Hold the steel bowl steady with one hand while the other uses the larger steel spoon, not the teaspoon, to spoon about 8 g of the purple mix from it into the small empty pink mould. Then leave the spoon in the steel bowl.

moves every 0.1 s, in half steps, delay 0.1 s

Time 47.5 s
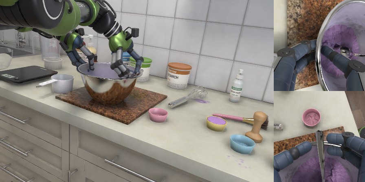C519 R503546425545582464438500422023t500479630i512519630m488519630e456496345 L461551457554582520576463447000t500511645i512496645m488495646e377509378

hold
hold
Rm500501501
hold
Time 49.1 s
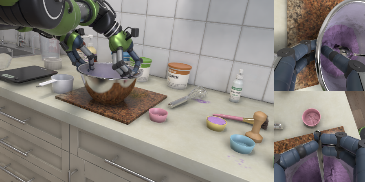C519 R503546425545582464438500422003t500490630i512510631m488510631e456495345 L461551457554582520576463447000t500511645i512496645m488495646e377509378

Rt500504496i500497497m500497498
Rt500507494i500495496m500496496
Rt500508494i500494496m500495496
hold
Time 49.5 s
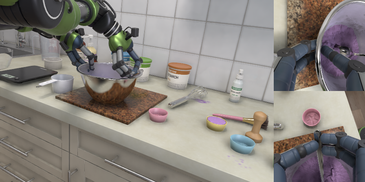C519 R503546425545582464438500422003t500490630i512510631m488510631e456495345 L461551457554582520576463447000t500511645i512496645m488495646e377509378

hold
hold
hold
hold
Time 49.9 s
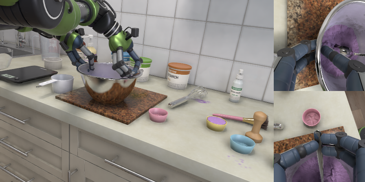C519 R503546425545582464438500422003t500490630i512510631m488510631e456495345 L461551457554582520576463447000t500511645i512496645m488495646e377509378

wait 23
Li500506497
hold
hold
hold
hold
hold
hold
hold
hold
hold
hold
hold
hold
hold
hold
hold
hold
hold
Rt500509494i500495498
hold
hold
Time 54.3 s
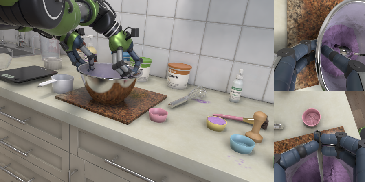C519 R503546425545582464438500422003t500490630i512510631m488510631e456496345 L461551457554582520576463447000t500511645i512496645m488495646e377509378

hold
hold
hold
hold
